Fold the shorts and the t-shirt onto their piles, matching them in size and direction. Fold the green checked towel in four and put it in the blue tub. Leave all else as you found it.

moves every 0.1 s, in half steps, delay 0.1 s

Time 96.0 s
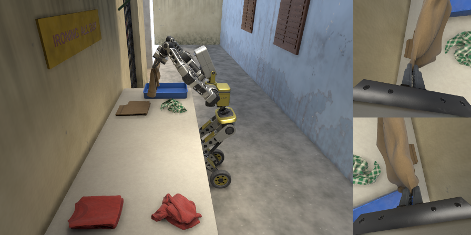C527 R453631779443579477418442502004e521635830 L451629719445580522582557498004e520636673

B511500500
B525500499
L494504499500500500500 B535500500
B533500500
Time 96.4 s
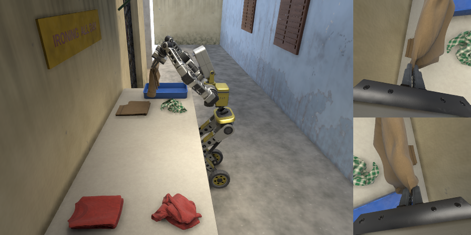C527 R446630779443579477419442502004e512636830 L445629719444580522582557498004e511636673

B520500500
hold
hold
L504496499
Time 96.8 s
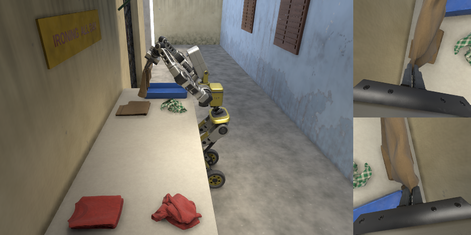C527 R438631779444579477418442502004e506636830 L436629719445580522582557498004e505636673

hold
hold
hold
R500500500
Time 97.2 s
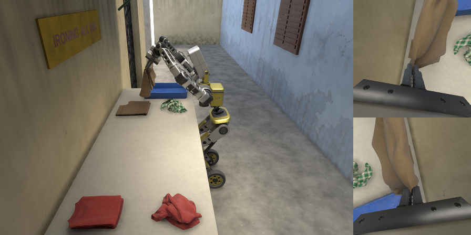C527 R439630779443579477418442502004e507636830 L437629719444580522582557498004e506636673

R500500500 L500500500
hold
R496500499500500502500 L496500499500500502500
R487500499501500504500 L489500498501500504500
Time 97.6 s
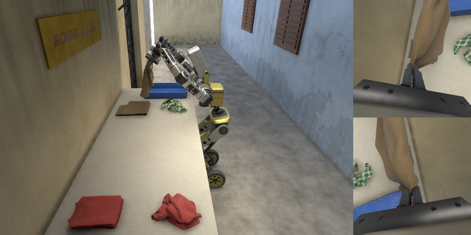C527 R438630779443579477419442502004e506636830 L437629719444580522582558498004e506636673

R479502497501500506500 L481502496499500506500
R472504496499500506500 L472502494499498506500
R464504494500500508500 L464504494500498508500
R455506494501498512500 L458506496501500512500
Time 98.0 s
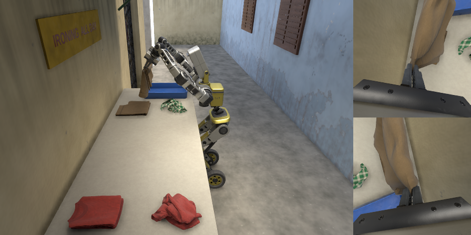C527 R433631778440577477421439502004e505637828 L432629718441578522579561498004e504637674

R451508493501498514500 L453508493499498515500
R449510492499500515500 L451510493499498515500
R447510492499500515500 L449510494499498515500
R447512492501498514500 L449512494501498514500
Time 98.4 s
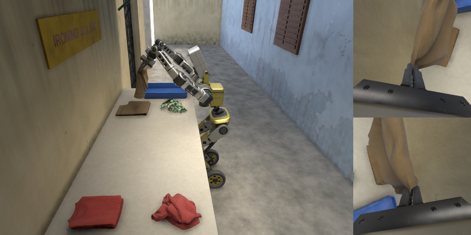C527 R422633776433570476427431501004e501639826 L421632717433571522573568499004e502641674

R447514494501498514500 L450514496501500514500
R449514494499500515500 L449516494499500515500
R447514494499500515500 L450516496499498515500
R448516496499500515500 L450516498499498515500
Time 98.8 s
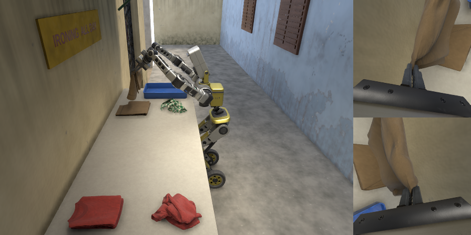C527 R410637775426563476435424501004e497643824 L410635715426564521565576499004e498645674

R450518496499500515500 L450516498502500516500
R450516498501498514500 L450518498502500516500
R450518498501498514500 L452520495499498515500
R451520500499500515500 L452520497499500515500
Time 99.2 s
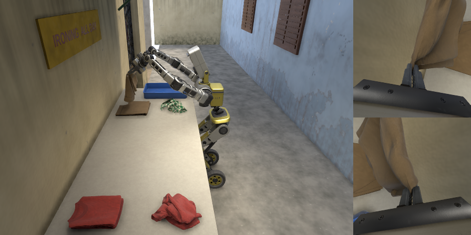C527 R399640774421556476443418499004e494647821 L398639715420556521557582500004e495649675

R452524499499500515500 L452522499501500514500
R454524497499500515500 L454526499501500512500
R454524499499502513500 L454528499499500513500
R454526499499500513500 L456528498499500513500
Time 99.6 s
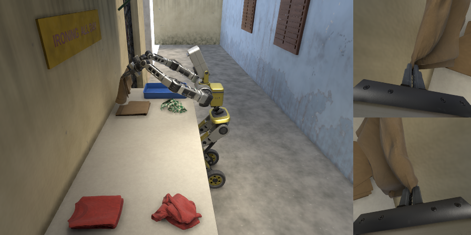C527 R388646773415547476451413500004e490653819 L388645715415548521549587500004e492654677

R458526498501500512500 L460528497501500512500
R461526501501500512500 L463526499501500512500
R469522499500500510500 L469522499500500510500
R473518500500500508500 L473518500500500508500
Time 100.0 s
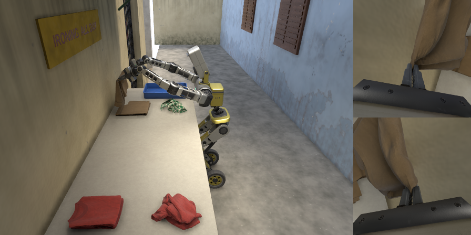C527 R379652773412540476459409500004e487658816 L379651714411540521541591500004e489659679

R481512498499500506500 L481514498499498506500
R485510499499500504500 L487510499501500506500
L494506499501500504500
R498500500
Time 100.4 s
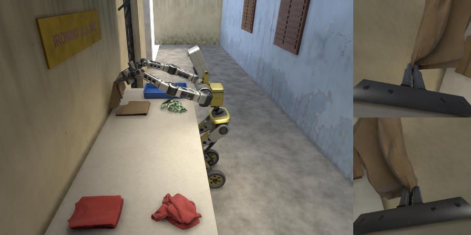C527 R375655773410537475462407500004e486660814 L375655714409537521538593500004e488661679

hold
hold
hold
hold
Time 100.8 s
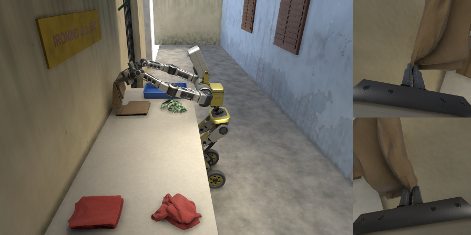C527 R375655773410537475462407500004e486660814 L375655714409537521537593500004e488661679

hold
L500496500
hold
hold
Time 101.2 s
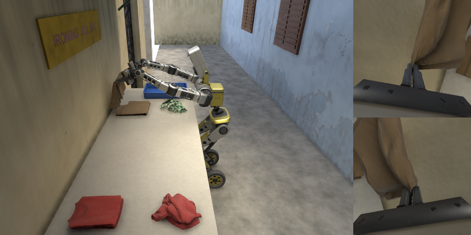C527 R375655773410537475462407500004e486660814 L375654714409537521537593500004e488661680

R502498500
hold
hold
hold
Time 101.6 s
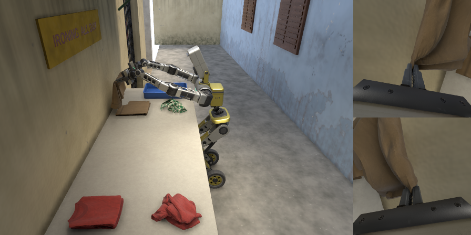C527 R375655773410537475462407500004e486660814 L375654714409537521537593500004e488661680

hold
hold
R498506500 L498506499500500500500
R494514501 L496516499
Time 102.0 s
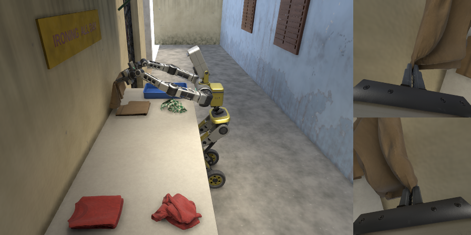C527 R375655773410537475462407500004e486660814 L375654714409537521537593500004e488661680

R492526500500500498500 L494528499500500498500
R492534500 L494536499
R496542499501500498500 L496542499501500498500
R500544500501502496500 L500546498501500496500
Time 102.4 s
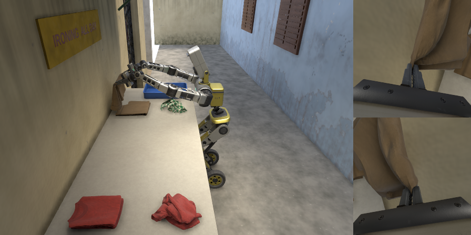C527 R373662773411538475461408500004e485663815 L374661714410538521539592500004e487665678

R511542502499502496500 L512544499499500496500
R523538503499500496500 L525540500499500496500
R533534502 L533532500501500496500
R537530501501500496500 L537532501501500496500
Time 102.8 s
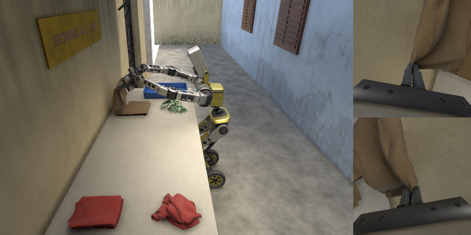C527 R376670773412541476458409500004e486665820 L376670714411541521542591500004e488667673

R540530503501500496500 L539532501499500496500
R540530503499500496500 L537532501499500496500
R538532503499500496500e512496534 L537532501501500496500
R537532501501500494500 L537532501501500494500
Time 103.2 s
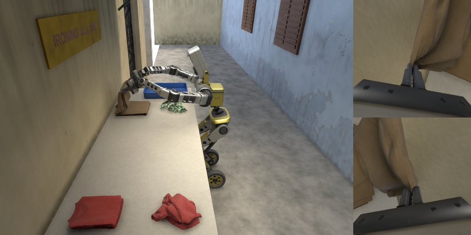C527 R384677773413543476456410500004e488665831 L385677714412543521544590500004e491669664

R537530501 L539530501
R538530503501500496500 L539530501499500496500
R537532501501500494500 L537532501501500494500e515500476
R537532501499500494500 L537532501501500494500
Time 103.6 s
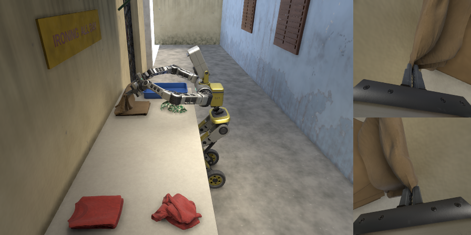C527 R393684774415546476453412500004e491665837 L393684715414546521547588500004e494671657

R537532501499500496500 L537532501499500496500
R537534501501500496500 L535534502499500494500
R535534502501500494500 L535534500501500494500
R535534502501500494500 L535534500501500494500
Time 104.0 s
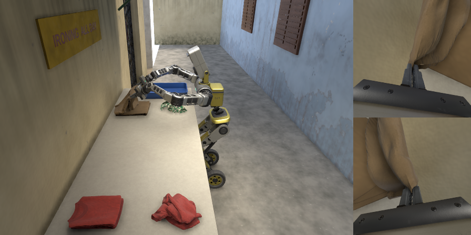C527 R402692774417550476449414500004e494668844 L402692715416550521552586500004e498673651

R535534502501500494500 L535534500501500494500
R535534502501500494500 L535534502499500494500
R533532500501500494500 L533532500499500494500
R527530502 L529528499
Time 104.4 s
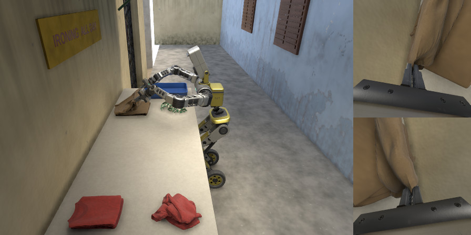C527 R410700774419553476445417500004e496670847 L410700715418554521555583500004e500675647

R521524501499500496500 L521522501501500498500
R515516501499500496500 L515518501501500496500
R508506500
L502502500
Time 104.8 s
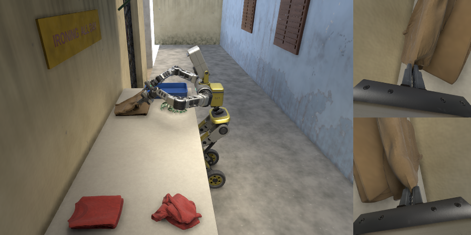C527 R414704775420555476443418500004e496671849 L414704716420556521557582500004e501676646

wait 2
R500500500
hold
R500502500 L500500500
L500502500
hold
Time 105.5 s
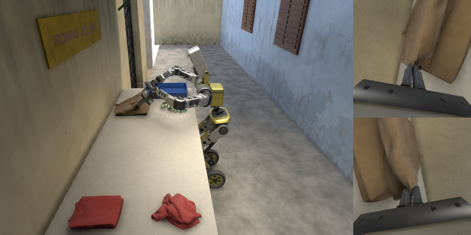C527 R414705775420555476443418500004e496672849 L415704716420556521557582500004e501676646

L500500500
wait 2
R504504499 L506502501
R510508500500500498500 L512508499500498498500
R519512502 L518514500
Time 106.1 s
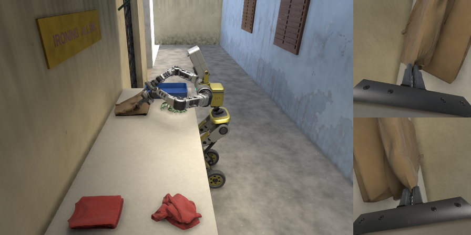C527 R415705774420556476443418500004e496672849 L416705716420556521558582500004e501677646

R523516501501500496500 L523516501500500498500
R525522502501500496500e506498507 L527520502499500496500
R527526502501500496500 L527526500501500496500
R527526502499500496500 L527528500501500496500
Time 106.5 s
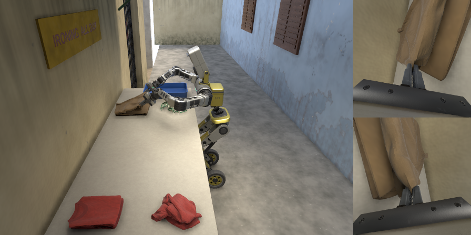C527 R419709775422557476441419500004e497672851 L420708716421558520559581500004e503678644

R525528500499500496500 L527528502499500496500
R523530503501500496500 L525528502499500494500
R523530501501500494500 L523530501501500494500e505502495
R521528501501500494500 L520530499501500496500
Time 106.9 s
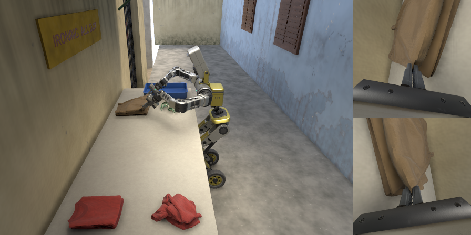C527 R425716775424560476438421500004e499675853 L426715716423561521562578500004e504680642

R519526502501500496500 L516526500499500496500
R513522501 L513522501499500496500
R508516500499500496500 L509516502
R502510501 L504510501
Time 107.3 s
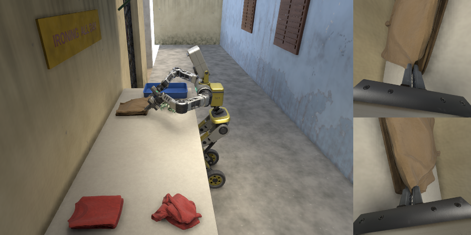C527 R429720775425562476437423499004e499676854 L429720716425562521564577500004e505681641

R500504502
L502506500
hold
hold
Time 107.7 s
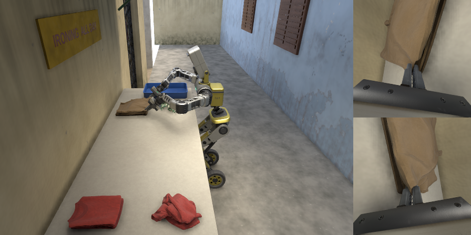C527 R429721775426562475436423500004e499677854 L430720716424562521563577500004e505682641

hold
R496492501 L498496500
R494480501500500502500 L496486501
R492468500501500504500 L490470500500500502500
R487458499501500504500 L485458499501500504500
R483450498499500506500 L482450500499500506500
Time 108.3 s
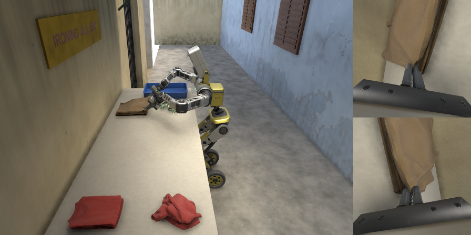C527 R428716775425561475437422500004e499675853 L428716716424562521563578500004e505679642

R479448499499500506500 L479448499499500506500
R477448499499502506500e500474492 L477446499499500506500
R475446500500500508500 L475446498500500508500
R473448500500500508500 L473448498500500508500e496478509
